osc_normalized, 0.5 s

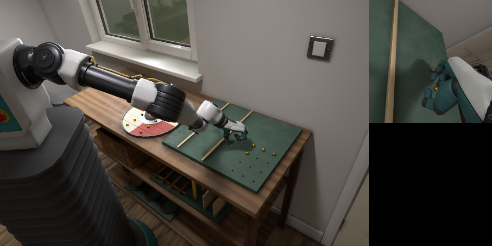R 162 -732 54, -18 -11 -98, 30 -95 5, 10, tips 18 29 107, 17 65 108, 6 44 74, -10 41 66, -21 39 59. Base. Camera -663 -584 814, 79 7 -60, 0 -99 -11

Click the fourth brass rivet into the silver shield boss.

[-0.226, -0.213, -0.055, -0.004, -0.001, -0.166, 0.78, 0.000, 0.000, 0.000, 0.000, 0.000, 0.000, 0.000, 0.000, 0.000, 0.000, 0.000, 0.000, 0.000, 0.000, 0.000, 0.000, 0.000, 0.000]
